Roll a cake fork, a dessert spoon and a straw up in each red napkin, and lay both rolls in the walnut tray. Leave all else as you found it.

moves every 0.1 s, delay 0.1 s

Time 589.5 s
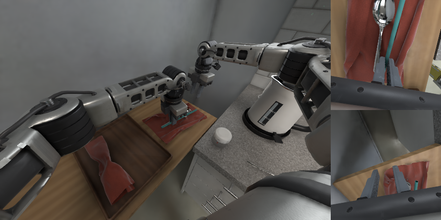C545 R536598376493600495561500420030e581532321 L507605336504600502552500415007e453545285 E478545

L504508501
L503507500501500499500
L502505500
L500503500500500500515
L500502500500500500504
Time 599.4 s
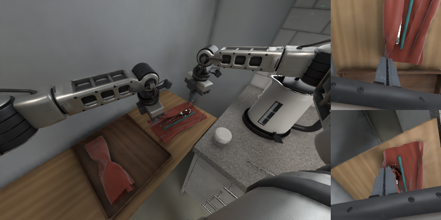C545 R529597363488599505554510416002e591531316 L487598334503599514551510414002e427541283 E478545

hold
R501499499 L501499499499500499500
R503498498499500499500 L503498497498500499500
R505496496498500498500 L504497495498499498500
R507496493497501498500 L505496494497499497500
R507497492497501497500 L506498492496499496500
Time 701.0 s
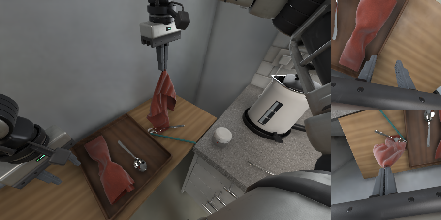C545 R496547347500600500430500428001e562505323 L433588280500600500451500413041e376535236 E478545

R498496502
hold
hold
hold
hold
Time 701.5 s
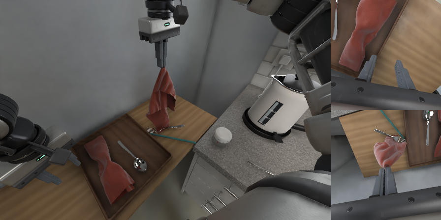C545 R495546348500600500430500428001e561504323 L434588280500600500451500413041e376535236 E478545

hold
hold
hold
hold
hold
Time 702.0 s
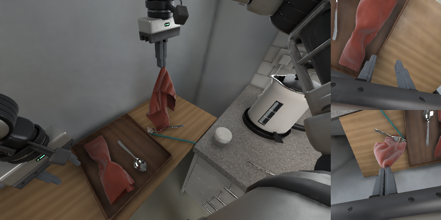C545 R495546348500600500430500428001e561504323 L433588280500600500451500413041e376535236 E478545

hold
hold
hold
hold
hold
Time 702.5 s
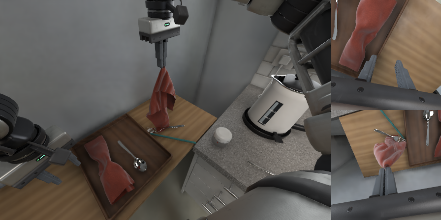C545 R495546348500600500430500428001e561504323 L433588280500600500451500413041e376535236 E478545

hold
hold
hold
hold
hold
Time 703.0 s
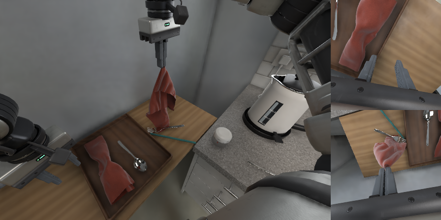C545 R495546348500600500430500428001e561504323 L433588280500600500451500413041e376535236 E478545

hold
hold
hold
hold
hold
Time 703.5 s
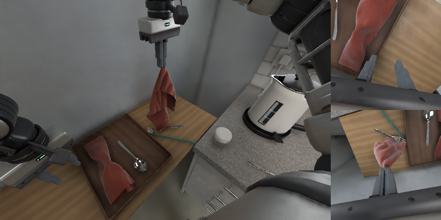C545 R495546348500600500430500428001e561504323 L433588280500600500451500413041e376535236 E478545

hold
hold
hold
hold
hold
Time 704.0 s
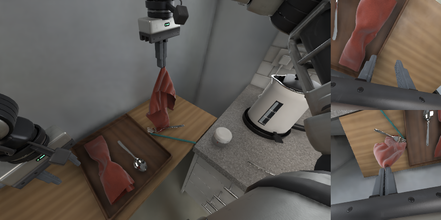C545 R495546348500600500430500428001e561504323 L433588280500600500451500413041e376535236 E478545

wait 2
R501500501 L504500503500499500503
R502499503 L508500507
R504498505 L514500511500499500495
R505497507 L519499515500498500494
R506497508 L523499518500498500500
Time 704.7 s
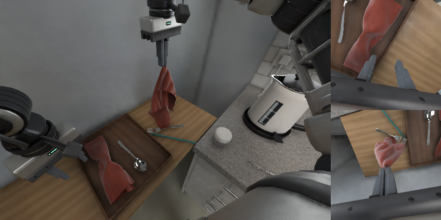C545 R497545350500600500430500428001e562504322 L439588284500600499453499412038e379536244 E478545

R506497509 L525499520500498500500
R506497509500501500500 L525500520501498500500
R505497509 L524501520501498500497
R505498509 L524501519500498500507
R505498510 L524500517500498500500
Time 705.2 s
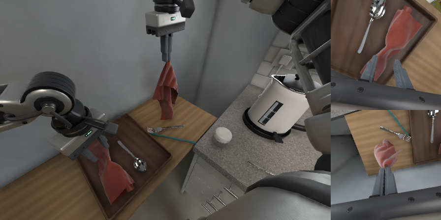C545 R500544355500600500430500429001e562504322 L453588295499600500456499410035e390537260 E478545

R505498510 L525499517501498499500
R505498509 L526498517501498499500
R505499510 L528499517500497500500
R505499511 L529500516500497500497
R506499510 L529501516500497500507
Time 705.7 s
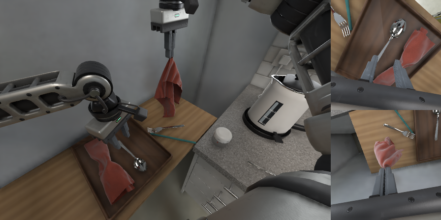C545 R502543361500600500430500429001e562505323 L467587304500600500461499408032e403537272 E478545

R506499510500500500500 L528502516501496500500
R506498510 L529503516501496500500
R506498510 L529505515500496499500
R506499510 L529505514500496499500
R506500510 L529505513501496500497
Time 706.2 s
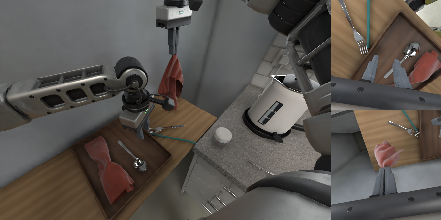C545 R506542366500600500430500429001e561505323 L483589313500600499468500405032e419538281 E478545

R505500510 L529506511501496500500
R505499511 L528507510500496500500
R505499511 L525509510500497500500
R505499510 L522511509501497500497
R504500508 L520515507
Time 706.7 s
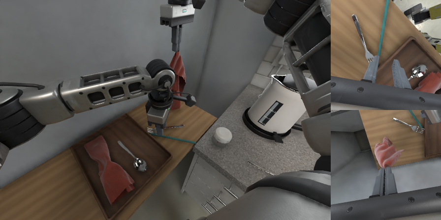C545 R509542372500600500430500429001e559505323 L498594318499600500474500403026e434539285 E478545

R504499507 L519518505500498499500
R504499506 L514515504
R503499505 L509510503501499500500
L504505502
hold
